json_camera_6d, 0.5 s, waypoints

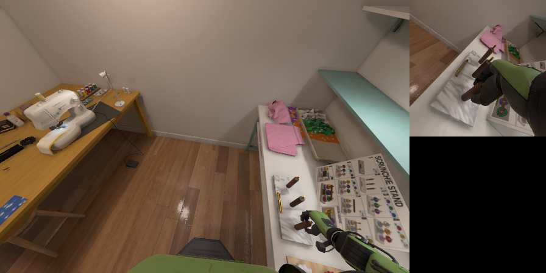R 452 393 608, 0 68 74, 21 -72 66, 21, tips 15 29 125, 24 66 125, 6 64 125, -10 40 66. Base. Head 5 48. Camera 1581, 0 -67 -74
{"arm": {"position": [0.452, 0.393, 0.608], "rotation": [-0.979, -0.151, 0.139, 0.205, -0.722, 0.661], "gripper": 0.021, "thumb": [0.015, 0.029, 0.125], "index": [0.024, 0.066, 0.125], "middle": [0.006, 0.064, 0.125], "ring": [-0.010, 0.040, 0.066]}, "base": [0.000, 0.000, 0.000], "head": [0.086, 0.837]}

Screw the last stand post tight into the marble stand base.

{"arm": {"position": [0.452, 0.393, 0.608], "rotation": [-0.836, -0.411, 0.363, 0.548, -0.620, 0.561], "gripper": 0.000, "thumb": [0.018, 0.060, 0.112], "index": [0.022, 0.050, 0.120], "middle": [0.005, 0.050, 0.119], "ring": [-0.010, 0.040, 0.061]}, "base": [0.000, 0.000, 0.000], "head": [0.087, 0.840]}
